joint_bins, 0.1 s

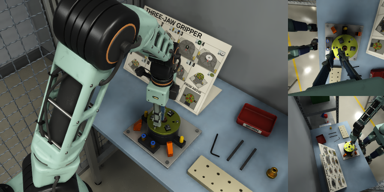R joints 28 20 36 122 -17 43 -91, 423 21 139, 0 0 -100, 95 32 0, 18. Torso joints 405. Base. Camera -28 -317 867, 50 45 -74, 67 -74 1

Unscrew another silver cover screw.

121 128 119 126 132 128 161 34 128 128 128 128
